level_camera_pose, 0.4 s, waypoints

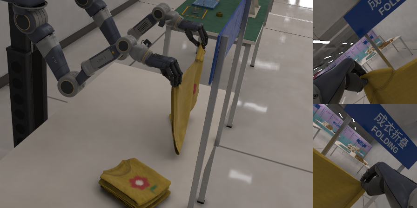R 153 706 1399, 53 82 -22, 76 -57 -31, 0, tips 15 45 122, 22 55 126, 4 53 124, -13 50 121, -28 52 109. L 272 668 1698, 52 82 -22, -76 57 32, 0, tips 12 -44 122, 18 -57 126, 3 -52 124, -12 -47 122, -27 -49 109. Base. Camera 1051, 5 50 86, 99 -11 0
R538676600553582478576443469000t500500500i500500500m500500500r500500500l500500500 L568667674552582478424557532000t500500500i500500500m500500500r500500500l500500500 B500500500

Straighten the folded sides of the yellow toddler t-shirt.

R540661599558578476572437470000t503520490i498484494m501493497r500499500l500499500 L571652674557578476428562530000t506477489i502519493m501507497
